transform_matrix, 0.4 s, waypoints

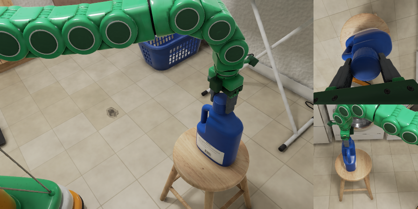R 856 284 717, 1 -1 -100, 65 -76 1, 57. Camera 770 -301 1309, -15 68 -71, 99 12 -8
matrix: 0.760 0.650 0.011 0.856 0.650 -0.760 -0.005 0.284 0.005 0.011 -1.000 0.717; gripper: 0.057

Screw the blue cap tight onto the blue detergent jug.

matrix: 0.682 0.731 0.011 0.856 0.731 -0.682 -0.005 0.284 0.004 0.011 -1.000 0.717; gripper: 0.047
